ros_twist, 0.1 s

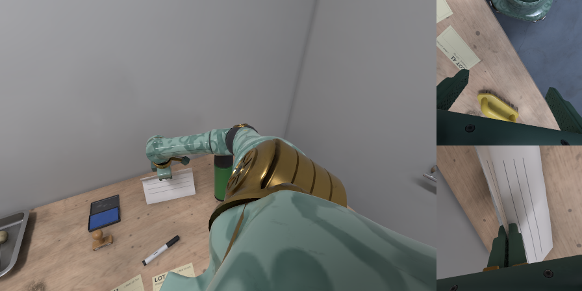R 436 -577 110, 18 -32 -93, -49 79 -37, 2. L 348 -26 212, 0 0 -100, 0 100 0, 110. Camera 53 -84 686, 25 -77 -58, -95 -31 0

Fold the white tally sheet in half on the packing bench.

right_twist: {linear: {x: 0.023, y: -0.043, z: 0.073}, angular: {x: -0.57, y: -0.34, z: 0.02}}
right_gripper: {position: 0.000}
left_twist: {linear: {x: 0.000, y: 0.000, z: 0.000}, angular: {x: 0.00, y: 0.00, z: 0.00}}
left_gripper: {position: 0.110}
